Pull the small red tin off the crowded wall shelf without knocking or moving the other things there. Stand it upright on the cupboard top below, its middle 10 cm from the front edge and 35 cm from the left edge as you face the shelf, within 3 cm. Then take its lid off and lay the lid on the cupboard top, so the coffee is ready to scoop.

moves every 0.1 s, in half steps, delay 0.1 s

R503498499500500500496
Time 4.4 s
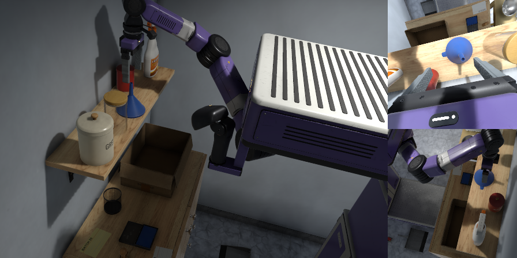C537 R465649524500600501478501402110e539619534

R502490505502500505500
R503478516504500514491
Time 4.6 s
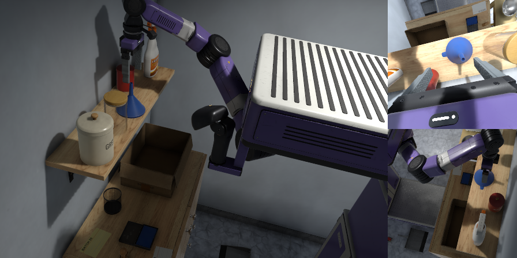C537 R465648524498600502478502402106e540619535

R506478532504500520500
R510490546505500527495
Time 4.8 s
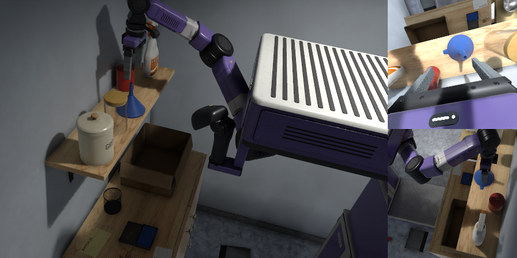C537 R465646527493600503478501403101e542619536

R512506553507500530500
R512518553507500530495
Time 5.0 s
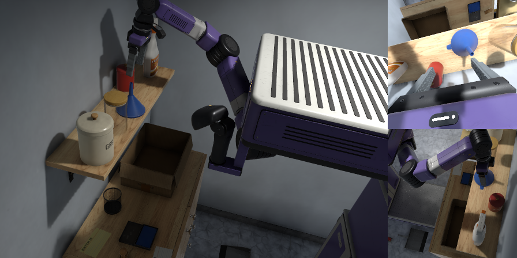C537 R466647534479598506478501403096e552622542

R511530554507500530500
R510538556507500530500
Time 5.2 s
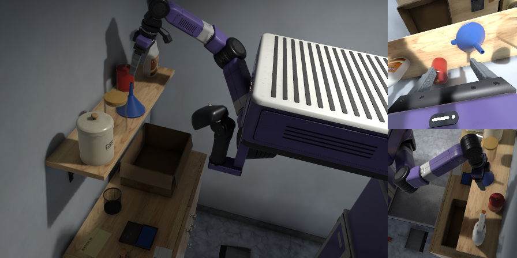C537 R467649538471595508477502403091e556624545

R509544554507500530500
R508546551505500527500
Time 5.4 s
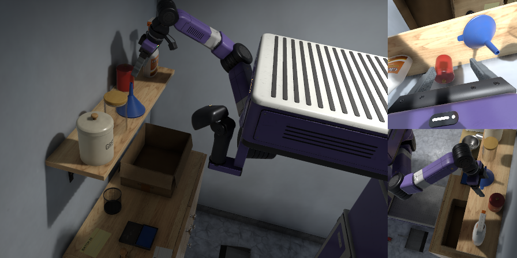C537 R468656546458590511477502403091e569635552

R508540545505500523500
R506532532504500518503
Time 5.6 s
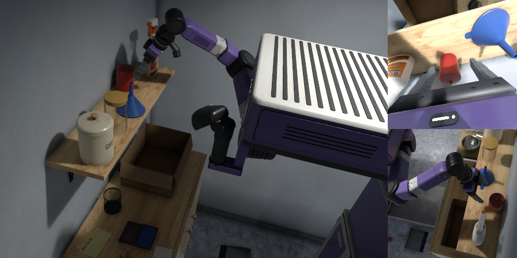C537 R469661552450586513477501403091e576643555

R505520516502500511500
hold
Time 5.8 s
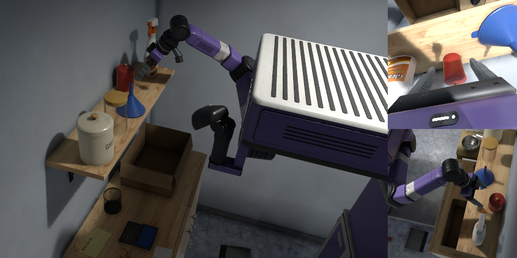C537 R469663554446583514477501403094e578646556

R503498499500500500496
hold
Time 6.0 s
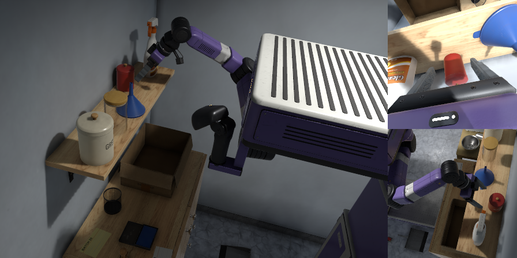C537 R469664554446583514477501403094e579648557

hold
hold
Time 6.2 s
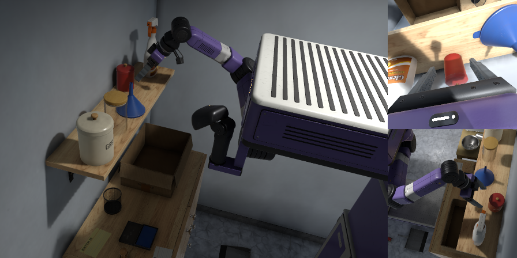C537 R469664554446583514477501403090e579648557

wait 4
R501496496
hold
hold
R499500497
R487514500
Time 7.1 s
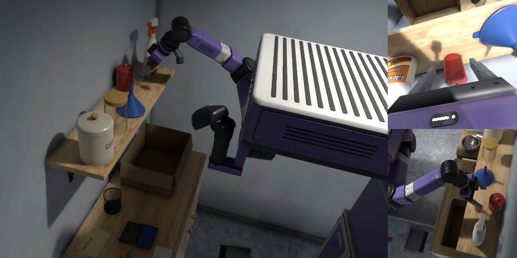C537 R469663554446583514477501403090e579647557

R475530504
R463542509
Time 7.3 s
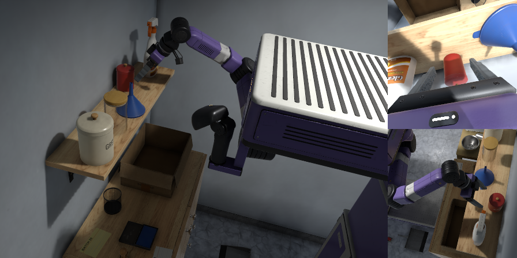C537 R468665554446583514477501403090e578648557

R456544510e472520501
R456540510
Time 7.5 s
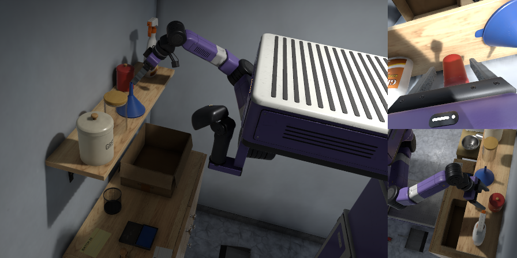C537 R464670555446583514477501403090e575651557

R459530507
R463522509
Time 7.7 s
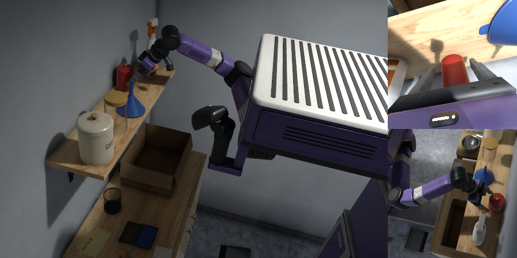C537 R459675557446583513477501403090e572653557

R463516509
R466510505
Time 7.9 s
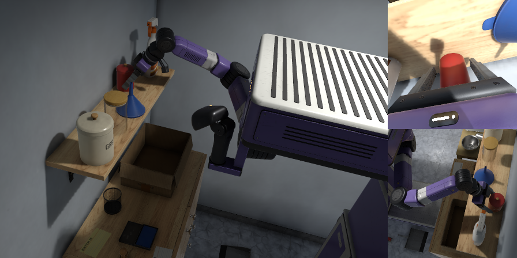C537 R455678558446583514477501403090e568654557

R473508505
R486504504
